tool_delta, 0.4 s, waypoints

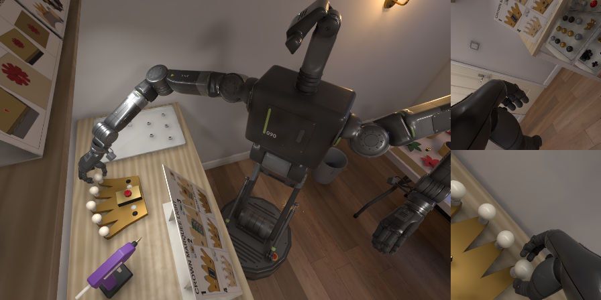R -507 839 551, 0 100 0, -81 0 -58, 38, tips 15 20 124, 24 73 125, 6 74 125, -10 40 66, -21 39 60. L 566 734 258, 4 89 -45, 94 11 32, 60, tips 15 -9 124, 21 -84 125, 4 -84 125, -12 -85 122, -27 -84 111. Base. Camera 896, 4 75 66, 100 -5 0

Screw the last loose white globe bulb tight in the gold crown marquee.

R498500499500500500491t500503500i500496500m500495500r500500500l500500500 L499500501500500500499t500500500i500501500m500500500r500499500l499497498 B500499500
